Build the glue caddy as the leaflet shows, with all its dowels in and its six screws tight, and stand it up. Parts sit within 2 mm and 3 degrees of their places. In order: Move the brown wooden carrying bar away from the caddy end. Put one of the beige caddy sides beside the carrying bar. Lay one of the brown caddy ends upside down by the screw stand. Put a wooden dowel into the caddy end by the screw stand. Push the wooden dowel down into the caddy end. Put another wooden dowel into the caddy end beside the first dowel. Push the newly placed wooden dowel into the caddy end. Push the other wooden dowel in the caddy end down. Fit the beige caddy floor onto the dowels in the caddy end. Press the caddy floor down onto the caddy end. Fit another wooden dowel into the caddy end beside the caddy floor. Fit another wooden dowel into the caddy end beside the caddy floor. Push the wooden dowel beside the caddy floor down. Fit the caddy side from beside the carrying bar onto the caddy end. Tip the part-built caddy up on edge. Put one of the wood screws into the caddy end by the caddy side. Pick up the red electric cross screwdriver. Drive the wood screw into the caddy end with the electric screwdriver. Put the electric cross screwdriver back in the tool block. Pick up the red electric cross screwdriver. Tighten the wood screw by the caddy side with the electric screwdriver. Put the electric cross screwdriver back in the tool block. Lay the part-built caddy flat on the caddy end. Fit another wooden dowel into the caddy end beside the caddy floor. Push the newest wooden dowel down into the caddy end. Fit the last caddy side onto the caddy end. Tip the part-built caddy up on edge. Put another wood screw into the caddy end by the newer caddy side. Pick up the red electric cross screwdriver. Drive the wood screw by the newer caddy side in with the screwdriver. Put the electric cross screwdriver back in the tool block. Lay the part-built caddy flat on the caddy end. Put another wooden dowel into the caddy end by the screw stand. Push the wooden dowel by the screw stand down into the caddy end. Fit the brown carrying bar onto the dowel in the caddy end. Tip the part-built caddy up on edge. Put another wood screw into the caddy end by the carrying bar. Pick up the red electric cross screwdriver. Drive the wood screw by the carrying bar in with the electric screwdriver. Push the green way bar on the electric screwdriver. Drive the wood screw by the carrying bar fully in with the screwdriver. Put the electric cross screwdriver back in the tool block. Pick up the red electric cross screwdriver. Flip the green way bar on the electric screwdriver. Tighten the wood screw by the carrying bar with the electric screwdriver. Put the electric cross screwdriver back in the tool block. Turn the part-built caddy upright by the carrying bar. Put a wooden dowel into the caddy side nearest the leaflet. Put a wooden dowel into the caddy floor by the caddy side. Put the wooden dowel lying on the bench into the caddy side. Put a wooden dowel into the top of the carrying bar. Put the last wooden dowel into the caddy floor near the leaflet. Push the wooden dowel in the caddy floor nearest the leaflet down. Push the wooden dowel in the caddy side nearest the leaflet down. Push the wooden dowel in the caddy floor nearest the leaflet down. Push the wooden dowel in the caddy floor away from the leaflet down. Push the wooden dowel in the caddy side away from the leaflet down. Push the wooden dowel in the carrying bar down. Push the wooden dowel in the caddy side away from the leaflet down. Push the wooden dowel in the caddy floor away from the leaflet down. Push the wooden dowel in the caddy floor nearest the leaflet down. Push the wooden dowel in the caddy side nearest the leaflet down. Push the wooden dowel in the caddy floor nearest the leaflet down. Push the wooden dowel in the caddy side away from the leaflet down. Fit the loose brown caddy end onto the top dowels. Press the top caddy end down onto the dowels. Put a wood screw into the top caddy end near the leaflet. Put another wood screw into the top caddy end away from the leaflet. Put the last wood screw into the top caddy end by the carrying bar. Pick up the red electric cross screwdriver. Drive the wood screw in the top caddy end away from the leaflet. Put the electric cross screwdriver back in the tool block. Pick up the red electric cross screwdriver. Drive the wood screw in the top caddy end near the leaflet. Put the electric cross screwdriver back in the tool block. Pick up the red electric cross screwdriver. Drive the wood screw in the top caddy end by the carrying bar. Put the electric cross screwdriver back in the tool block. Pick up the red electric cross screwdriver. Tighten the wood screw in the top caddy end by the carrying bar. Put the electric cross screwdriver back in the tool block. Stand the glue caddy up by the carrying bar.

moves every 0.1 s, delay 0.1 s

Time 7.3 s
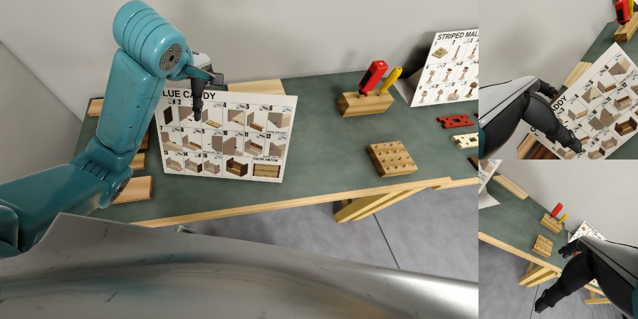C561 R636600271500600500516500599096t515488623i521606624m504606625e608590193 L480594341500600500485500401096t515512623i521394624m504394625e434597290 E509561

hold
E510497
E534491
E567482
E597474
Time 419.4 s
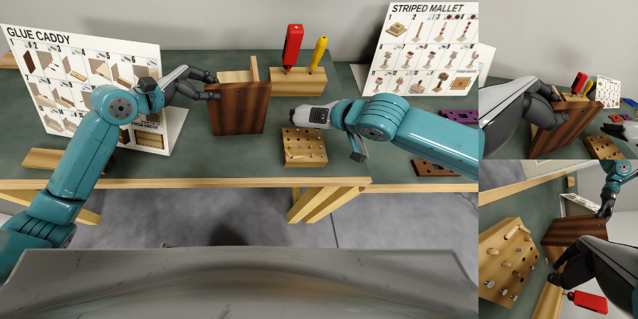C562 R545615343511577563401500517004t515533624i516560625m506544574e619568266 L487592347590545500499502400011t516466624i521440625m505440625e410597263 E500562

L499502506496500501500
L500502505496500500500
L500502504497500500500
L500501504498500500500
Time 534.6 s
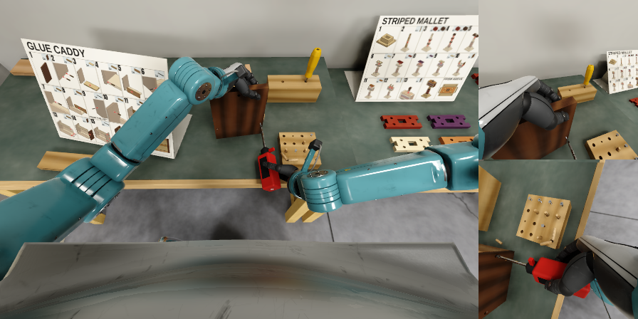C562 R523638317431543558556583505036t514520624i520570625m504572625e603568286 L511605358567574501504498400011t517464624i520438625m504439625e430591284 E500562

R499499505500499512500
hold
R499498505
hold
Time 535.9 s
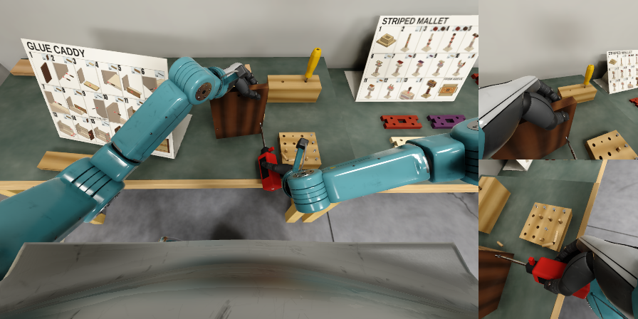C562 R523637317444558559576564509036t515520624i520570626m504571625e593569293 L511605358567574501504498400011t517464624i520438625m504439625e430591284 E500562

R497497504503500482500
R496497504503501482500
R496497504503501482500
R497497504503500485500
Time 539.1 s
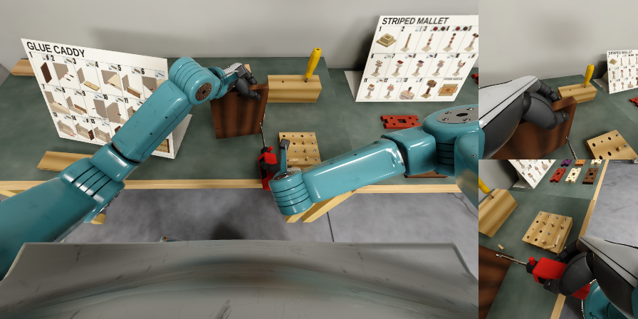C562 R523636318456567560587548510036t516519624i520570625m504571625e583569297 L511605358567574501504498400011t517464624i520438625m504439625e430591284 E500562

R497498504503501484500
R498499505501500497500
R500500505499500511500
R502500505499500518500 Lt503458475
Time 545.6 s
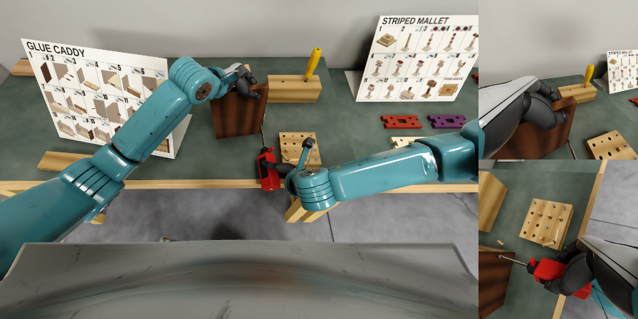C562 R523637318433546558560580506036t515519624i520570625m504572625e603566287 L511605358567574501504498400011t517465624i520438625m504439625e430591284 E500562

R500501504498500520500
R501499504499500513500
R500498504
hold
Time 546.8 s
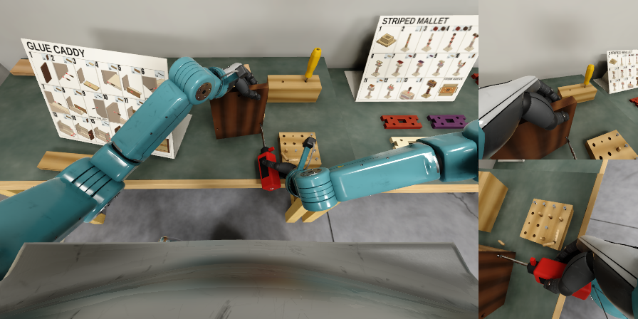C562 R523637318437552558568573508036t516520624i520570626m504572625e598566291 L511605358567574501504498400011t517465624i520438625m504439625e430591284 E500562

R496497504503501481500
R497498504503501481500t504534489i500477492
R497498504503500481500
R497498504503500480500
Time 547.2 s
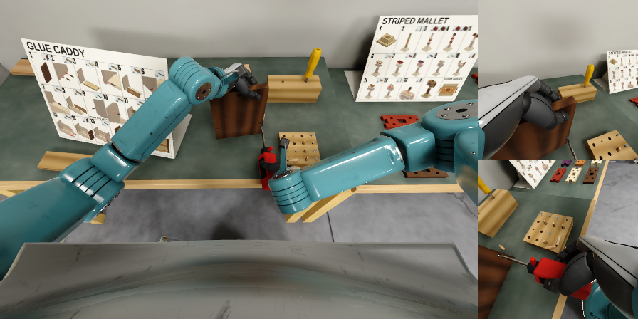C562 R523636318457567561588547510036t515520624i520570626m504572625e582568298 L511605358567574501504498400011t517465624i520438625m504439625e430591284 E500562

R496498503503500483500
R498498503501501497500
R501500503499501511500
R503501504498500519500
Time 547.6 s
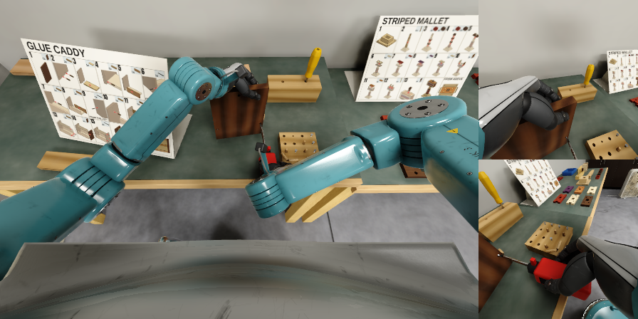C562 R523636318468572562594532511036t515520624i520570625m504572625e576569300 L511605358567574501504498400011t517465624i520438625m504439625e430591284 E500562

R502501504498499521500
R501500504499500521500
R500500503499500521500
R500500503498500521500
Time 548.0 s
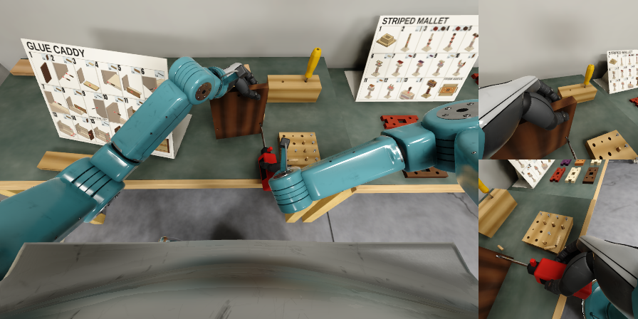C562 R523637318448561560580560509036t513519624i520570625m504572625e592567295 L511605358567574501504498400011t517465624i520438625m504439625e430591284 E500562

R501500503498499521500t508535488
R501501505499500520500
R501501504498500520500
R501501504498500520500
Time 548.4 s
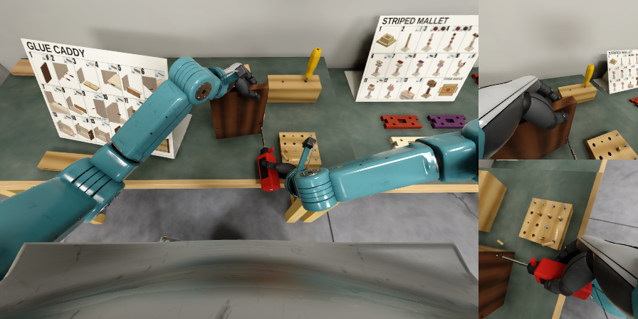C562 R523637318434548558562578507036t515520624i520570625m504572625e601566289 L511605358567574501504498400011t517465624i520438625m504439625e430591284 E500562

R501501505499500518500
R500500504500500504500
R499497503501500489500
R497495503502500483500
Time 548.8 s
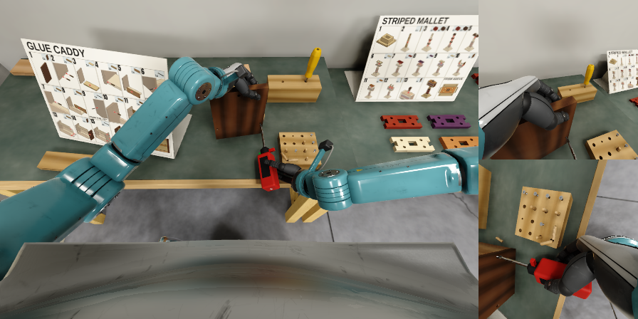C562 R523638319426535557546589505036t515520624i521570625m504572625e607566283 L511605358567574501504498400011t517465624i520438625m504439625e430591284 E500562

R497496503503500481500
R497496503503500481500 Lt501458475
R497496503503500481500
R497496503503500480500
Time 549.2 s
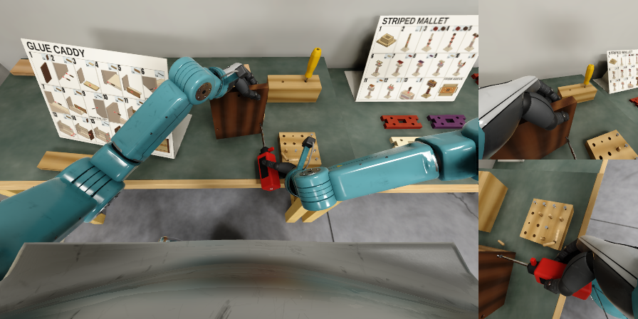C562 R523637318439554558570571508036t515520624i521570625m504572625e595566293 L511605358567574501504498400011t517465624i520438625m504439625e430591284 E500562

R497497503503500480500
R496498503503500481500
R497498503503501481500
R497497503503501480500t503533489i500476492m501487496
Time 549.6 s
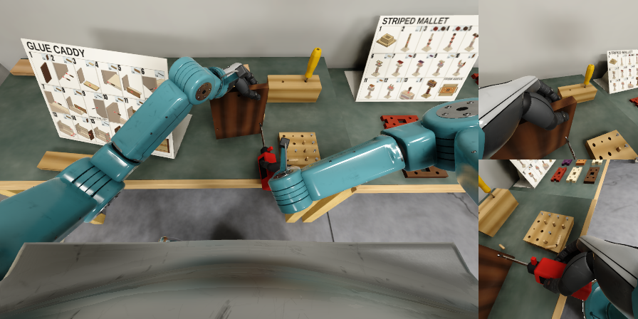C562 R522636318456566560587548511035t517521624i520571625m504572625e582568299 L511605358567574501504498400011t517465624i520438625m504439625e430591284 E500562

R497498503503501482500
R499499504501500495500
R501500504499500510500
R503500505498501517500
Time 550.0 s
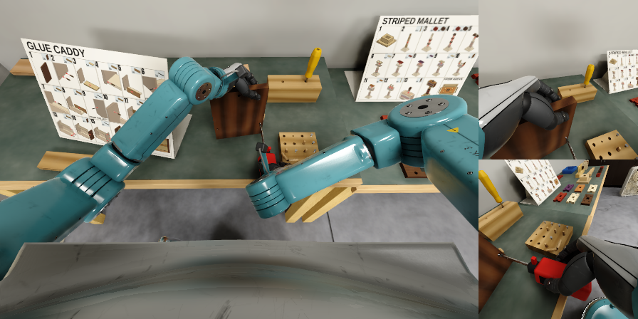C562 R522636318465571561593536511035t517521624i520571625m504572625e579568299 L511605358567574501504498400011t517465624i520438625m504439625e430591284 E500562

R503500504498501519500
R502500504499500519500
R502501503498500519500
R501501503498500520500
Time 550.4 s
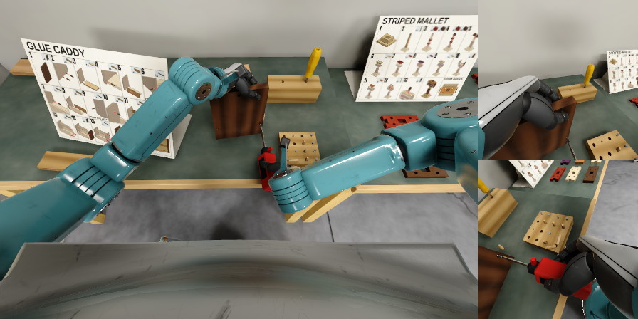C562 R523637318450562560582557509036t515520624i521570625m504572625e589567296 L511605358567574501504498400011t517465624i520438625m504439625e430591284 E500562

R500500503498500521500
R501500504499500521500
R501501504499500521500
R501501505499499520500
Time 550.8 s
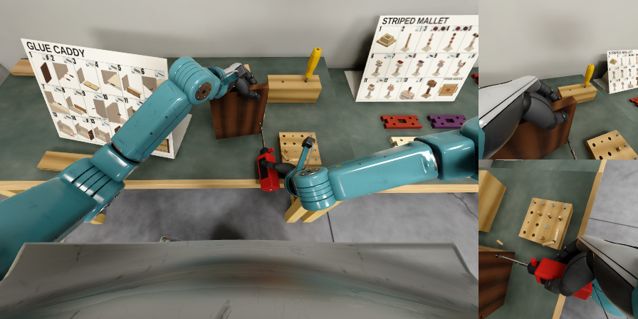C562 R523637318432545558559580506036t515520624i521570625m504572625e603566287 L511605358567574501504498400011t517465624i520438625m504439625e430591284 E500562

R501500505498499519500
R501499504499500512500
hold
hold
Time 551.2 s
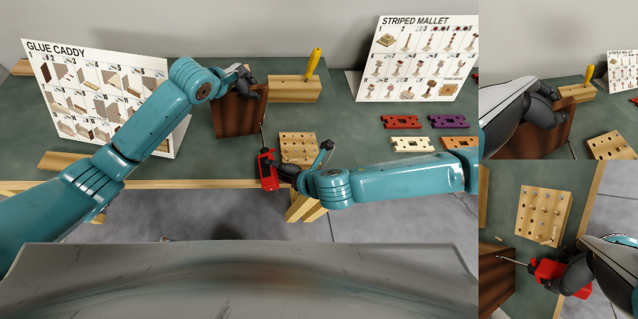C562 R523637319424532557541591504036t515520624i521570625m504572625e609566282 L511605358567574501504498400011t517465624i520438625m504439625e430591284 E500562

hold
hold
R498497503502500493500
R497496503503500485500
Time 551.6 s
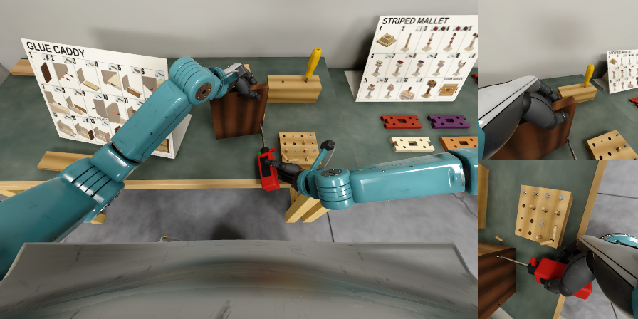C562 R523637319426535557545589505036t515520624i521570625m504572625e608566284 L511605358567574501504498400011t517465624i520438625m504439625e430591284 E500562

R497496502503500482500
R498496502503500481500
R498497502503500480500
R497497503503500480500
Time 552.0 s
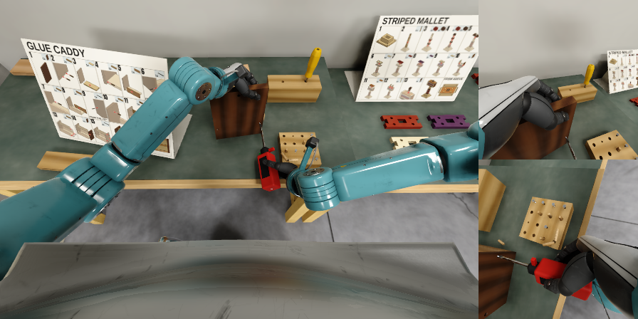C562 R523637318436550558565576507035t516520624i521571625m504572625e601565289 L511605358567574501504498400011t517465624i520438625m504439625e430591284 E500562

R497497503503500480500
R497496504503500480500
R496496503503500480500
R496496503503500481500
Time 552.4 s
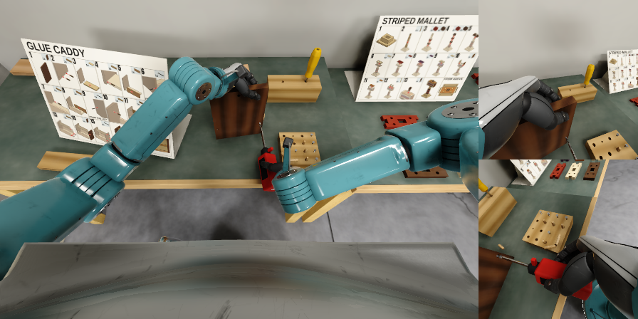C562 R523636318454566560586550510036t516520624i521571625m504572625e585567298 L511605358567574501504498400011t517465624i520438625m504439625e430591284 E500562

R496497503503500481500
R497498502503500483500
R499499502501500496500
R501500503499500511500
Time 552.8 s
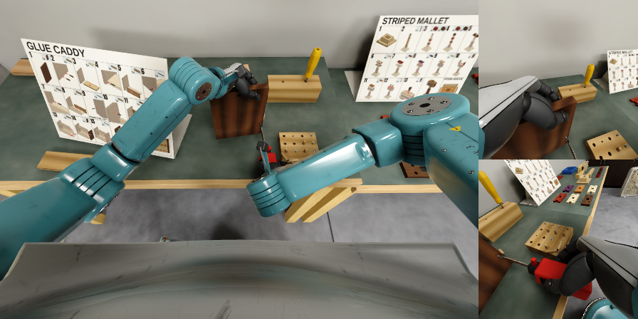C562 R522636319468572562594532511036t516520624i521570625m504572625e576568300 L511605358567574501504498400011t517465624i520438625m504439625e430591284 E500562

R502500503499500519500
R501501503498500520500
R501501503498500520500
R501500504498500521500
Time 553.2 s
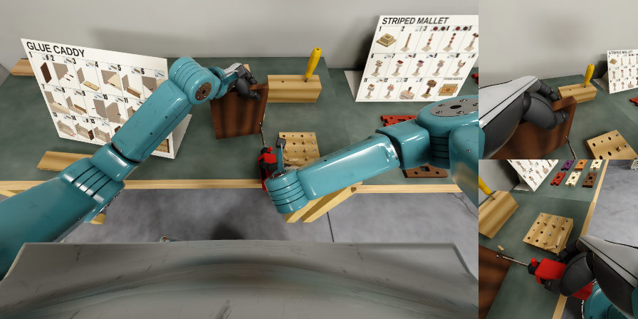C562 R523637318450563560582557509036t514520624i521570625m504572625e588566297 L511605358567574501504498400011t517465624i520438625m504439625e430591284 E500562

R502500504498500521500
R501500503499500520500
R501501503499500520500
R500501503498499520500
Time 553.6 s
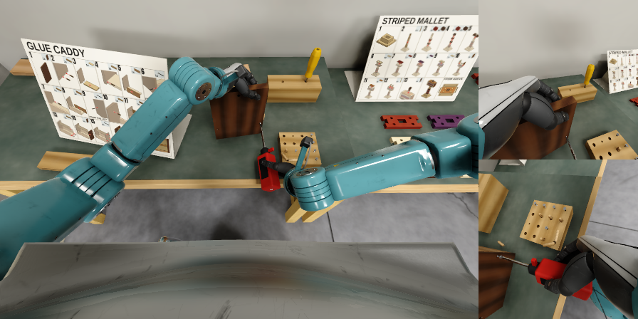C562 R523637318436550559565576507036t515520624i521570625m504572625e598566292 L511605358567574501504498400011t517465624i520438625m504439625e430591284 E500562

R500502503498499520500
R500501502498500517500
R500498502500500504500
R499496503502500490500
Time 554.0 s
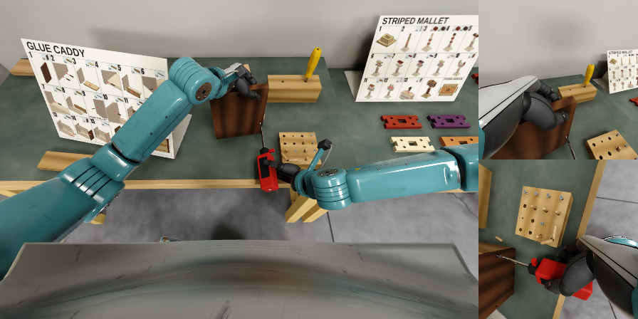C562 R523637318426535557545589504036t515520624i521570625m504572625e607566284 L511605358567574501504498400011t517465624i520438625m504439625e430591284 E500562

R497496503503500483500
R497496502503500481500
R497496501503499481500
R497497502503499481500
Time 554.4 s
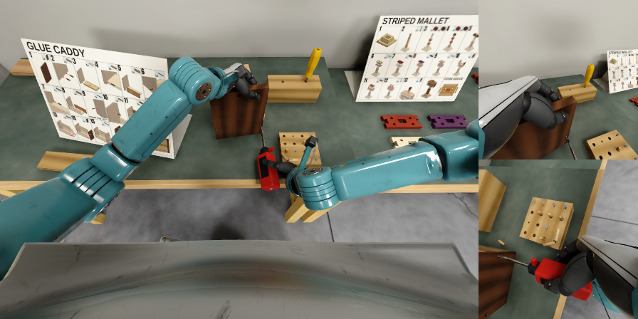C562 R523636319438552558568573508036t516520624i521570625m504571625e598565292 L511605358567574501504498400011t517465624i520438625m504439625e430591284 E500562

R497497502503500480500
R498497502503501480500
R497497503503500480500
R497497503503500480500
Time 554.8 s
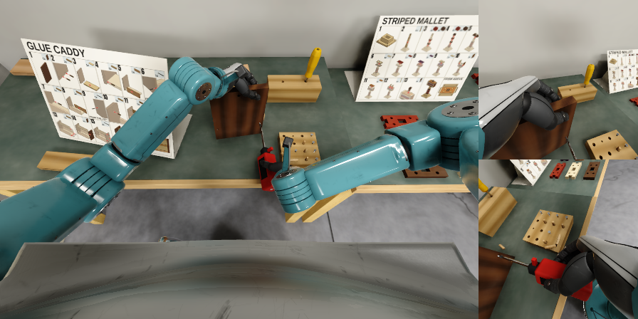C562 R523636318452564560584554510035t516520624i521570625m504571625e588566297 L511605358567574501504498400011t517465624i520438625m504439625e430591284 E500562

R497497504503500480500
R497498503503500483500
R499499503501500496500
R501501502499500511500
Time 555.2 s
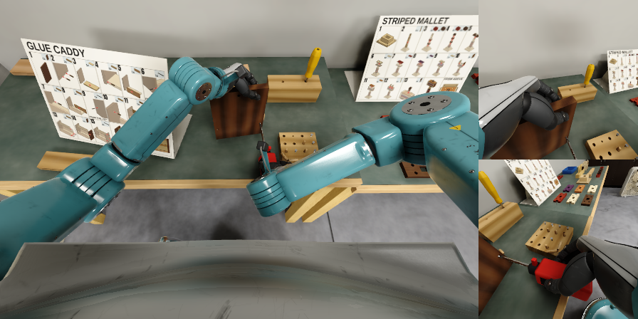C562 R522636319468572562594533511036t515520624i521570625m504571625e575568300 L511605358567574501504498400011t517465624i520438625m504439625e430591284 E500562

R502501503498500518500
R501501503498500520500
R501501503498500521500t507534489i499477493m500486495
R501500503499500521500
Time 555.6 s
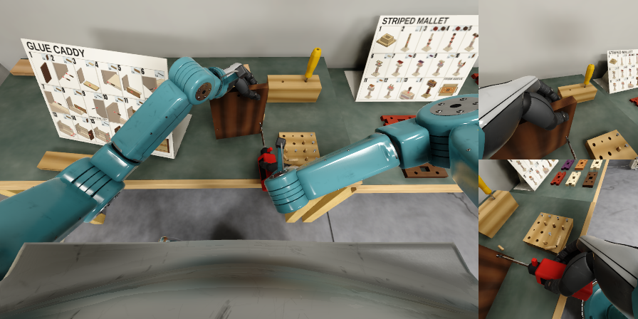C562 R523637319450563560582557509036t515520624i521570625m504571625e588566297 L511605358567574501504498400011t517465624i520438625m504439625e430591284 E500562

R501500504499500520500e532500483
R501501504498500520500
R502501504498500520500
R501501504498500520500
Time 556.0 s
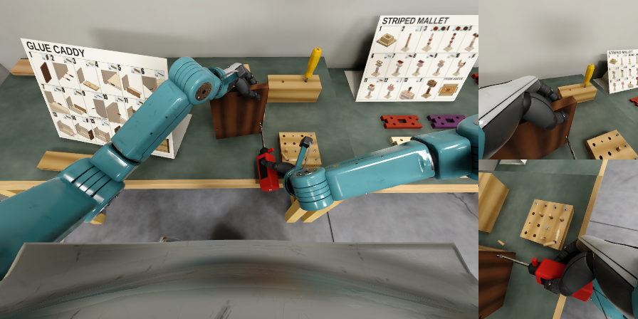C562 R523637319435549558564576507036t515520624i520570625m504571625e598566291 L511605358567574501504498400011t517465624i520438625m504439625e430591284 E500562

R501502503498500520500
R501501503498500519500
R501500503499500512500
hold
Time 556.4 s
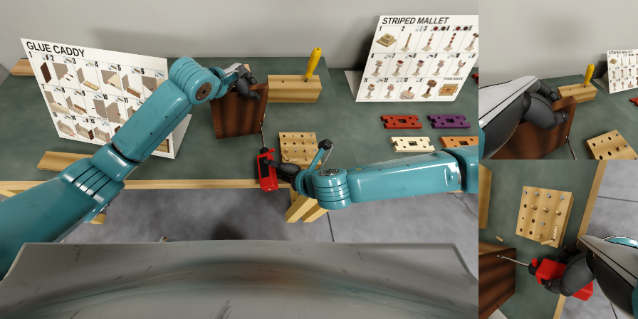C562 R523637319424532557542591504036t515520624i521570625m504572625e609566282 L511605358567574501504498400011t517465624i520438625m504439625e430591284 E500562

hold
hold
hold
hold
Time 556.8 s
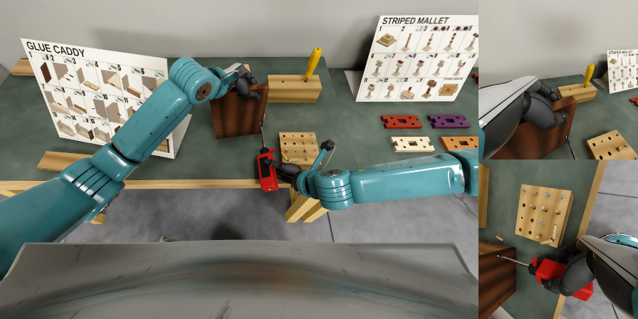C562 R523637319424532557541591504036t515520624i520570625m504571625e609566282 L511605358567574501504498400011t517465624i520438625m504439625e430591284 E500562

R498497503501500493500
R498496503502500485500
R497496503503500481500
R497497502503500480500
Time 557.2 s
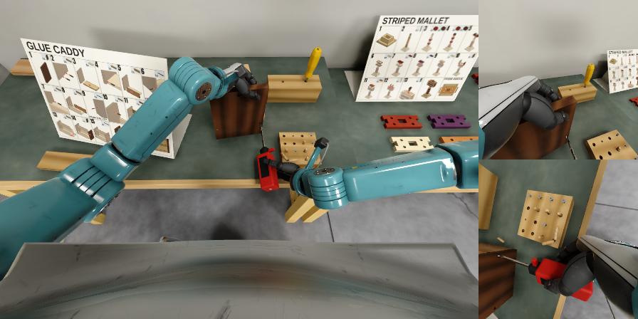C562 R523637319431543558557582506036t515520624i521570625m504571625e603565288 L511605358567574501504498400011t517465624i520438625m504439625e430591284 E500562

R497497502502500481500
R497496502502500481500
R498496502503500481500
R498497502503500480500
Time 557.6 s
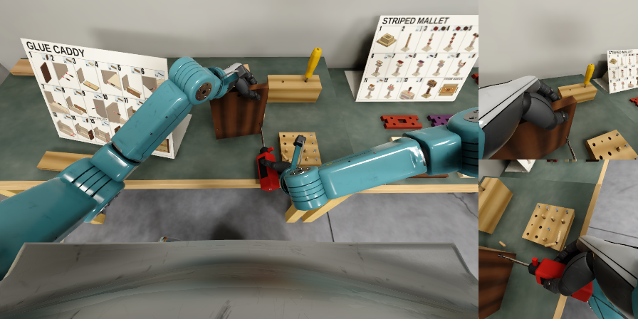C562 R522636319443557559575566509035t517520624i520571626m504571625e595566293 L511605358567574501504498400011t517465624i520438625m504439625e430591284 E500562

R498498502503501480500
R497498502503501480500
R497497503503500480500
R497497503503500482500
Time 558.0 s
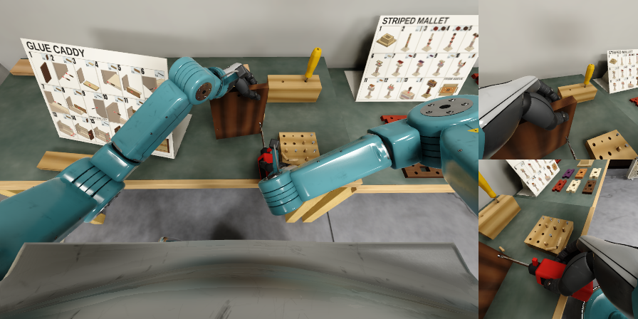C562 R522636318464570561592538511035t516520624i520571626m504571625e578568300 L511605358567574501504498400011t517465624i520438625m504439625e430591284 E500562

R499499503501501496500
R501501503499501511500
R503501503498500518500t503534489
R502500502498500519500
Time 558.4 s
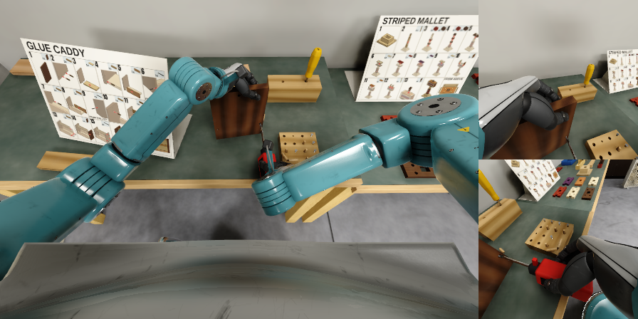C562 R523636319461569561590542510035t516520624i520571626m504571625e578568299 L511605358567574501504498400011t517465624i520438625m504439625e430591284 E500562

R501500502498500520500
R501500503498500521500
R501500504498500520500
R501501503498500520500
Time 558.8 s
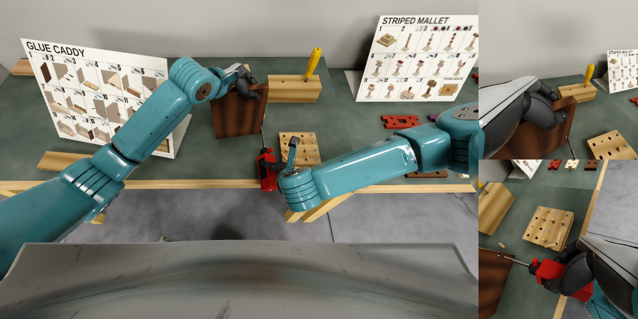C562 R523637319443557559575566508035t515520624i520570625m504571625e592566295 L511605358567574501504498400011t517465624i520438625m504439625e430591284 E500562

R501501503498500520500
R501501503498500520500
R501501503498500520500
R501501503499499517500
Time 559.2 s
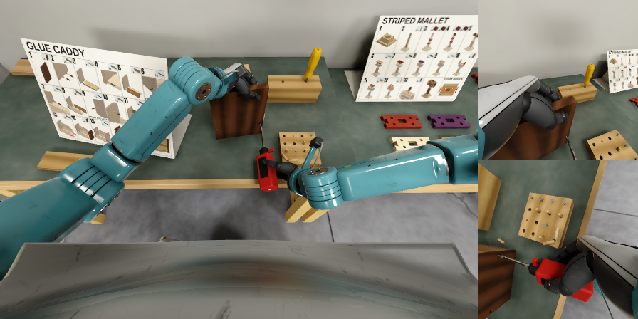C562 R522637319428538558550587505035t515520624i520570626m504571625e605565286 L511605358567574501504498400011t517465624i520438625m504439625e430591284 E500562

R500500502500499504500
R499498502502500490500
R497496501502500483500
R497496501503500481500
